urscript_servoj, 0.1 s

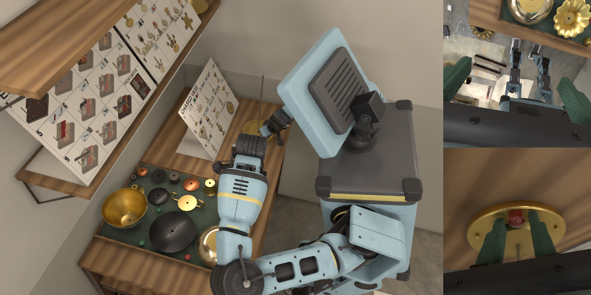R joints 63 80 -85 122 -145 66 102, 364 -454 28, 31 -29 -91, 67 74 0, 30. L joints 119 40 -66 122 117 -111 89, 327 164 410, 0 0 -100, 0 -100 0, 110. Torso joints 482. Base. Camera 235 755 1274, 18 -65 -74, -97 -26 -1
servoj([1.1031, 1.3986, -1.4794, 2.1211, -2.5325, 1.1530, 1.7792]) # right
rq_move(186) # right
servoj([2.0734, 0.7026, -1.1550, 2.1284, 2.0433, -1.9349, 1.5524]) # left
rq_move(0) # left
set_torso([0.482])
set_base([0.000, 0.000, 0.0000])

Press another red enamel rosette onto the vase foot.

servoj([1.1074, 1.4080, -1.4740, 2.1366, -2.5245, 1.1624, 1.7761]) # right
